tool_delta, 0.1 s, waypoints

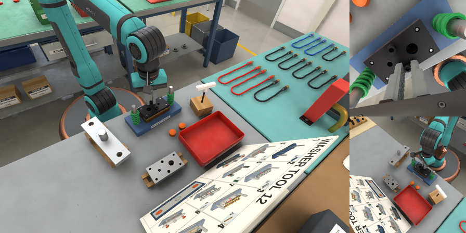R -61 500 480, 1 100 1, -96 1 -28, 12. Camera 575, 5 77 63, 100 -6 0

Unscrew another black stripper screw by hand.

R500500501500500501509
